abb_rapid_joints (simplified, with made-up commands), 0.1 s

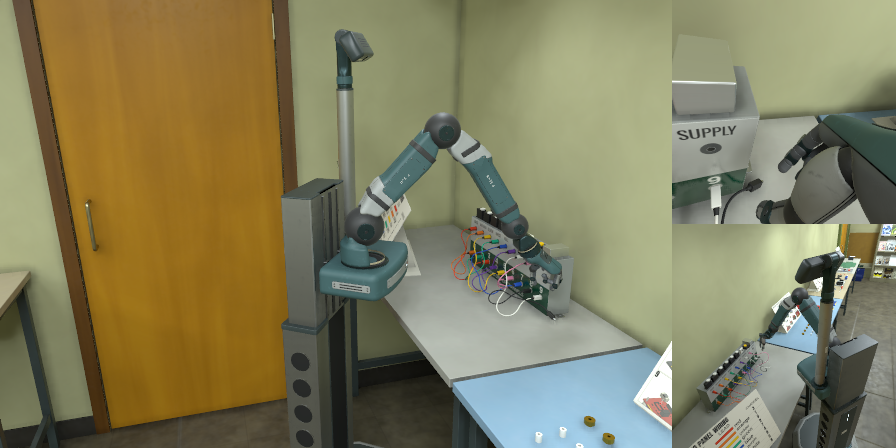R joints -25 33 115 -2 39, 544 267 125, -11 36 -92, 98 -8 -15, 23, tips 15 21 124, 15 73 125, 6 44 74. Torso joints 716. Base. Camera 574 -1373 812, -38 87 -30, 92 39 -3
MoveAbsJ [-25.5,33.4,114.8,-1.9,38.7], v10, fine, tool0;
g_MoveTo 22.7;
Set_thumb [15.2,20.8,124.1];
Set_index [15.2,73.2,125.1];
Set_middle [6.5,43.7,74.3];
Set_torso [715.7];
Set_base [0.0,0.0,0.0];

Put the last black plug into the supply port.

MoveAbsJ [-26.6,40.9,108.5,-3.2,31.8], v300, fine, tool0;
g_MoveTo 22.5;
Set_thumb [15.5,21.0,124.1];
Set_index [15.1,73.2,125.1];
Set_middle [6.5,43.1,74.8];
Set_base [-0.1,0.0,0.0];
